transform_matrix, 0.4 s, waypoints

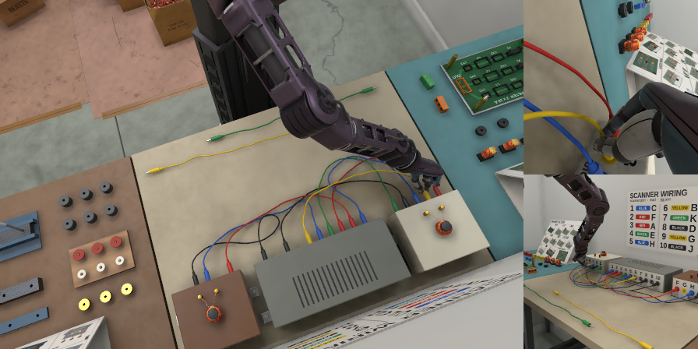R 607 -31 40, 55 -27 -79, 44 90 0, 0, tips 15 31 105, 14 45 106, 5 38 53, -9 36 47, -18 35 43. Base. Camera 544 -514 965, -28 23 -93, 72 69 -5
matrix: -0.713 0.438 0.548 0.607 0.344 0.899 -0.270 -0.031 -0.611 -0.004 -0.791 0.040; gripper: 0.000; thumb: 0.015 0.031 0.105; index: 0.014 0.045 0.106; middle: 0.005 0.038 0.053; ring: -0.009 0.036 0.047; little: -0.018 0.035 0.043
base: 0.000 0.000 0.000

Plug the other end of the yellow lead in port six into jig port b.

matrix: -0.706 0.445 0.551 0.609 0.346 0.896 -0.279 -0.034 -0.618 -0.006 -0.786 0.040; thumb: 0.014 0.043 0.101; index: 0.016 0.032 0.101
